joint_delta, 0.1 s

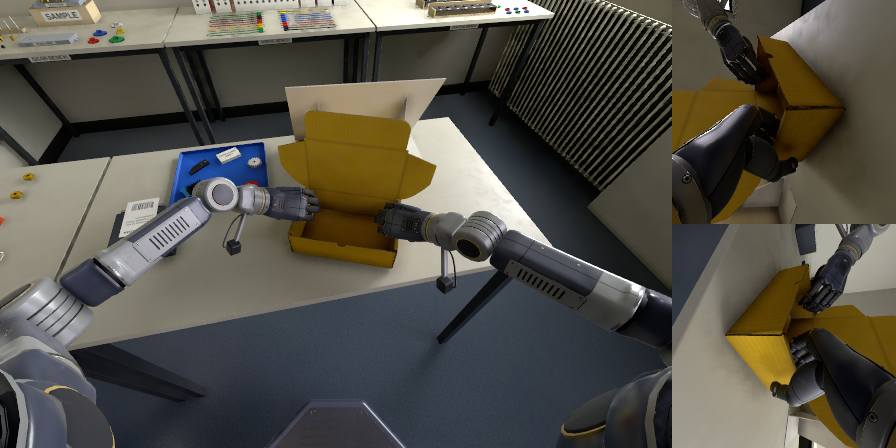R joints 63 65 -106 100 57 -26 -45, 537 -147 905, 64 -7 -77, 18 98 5, 32, tips 15 23 124, 21 70 125, 4 70 125, -12 71 122, -27 73 109. L joints 47 59 -87 80 92 -42 -96, 586 93 908, 64 -14 -76, 18 98 -3, 32, tips 16 -24 124, 21 -70 125, 4 -70 125, -13 -71 122, -27 -73 109. Torso joints 608. Base. Head 0 52. Camera 110 0 1463, 62 0 -79, 0 -100 0

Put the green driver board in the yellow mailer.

R502550542541537457525499t500500500i500500500m500500500r500499500l500499500 L509548510544494490577499t500500499i500500500m500500500r500500500l500501500 B500500500 E501499
